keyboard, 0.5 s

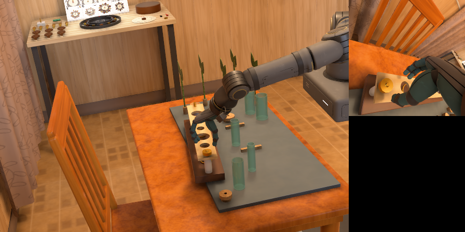R 14 713 1293, 0 100 0, -85 0 53, 47, tips 13 9 104, 18 69 105, 4 69 105. Base. Camera 845, -5 43 90, 99 11 0

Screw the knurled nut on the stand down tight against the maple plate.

> d1 r1 s5 q20
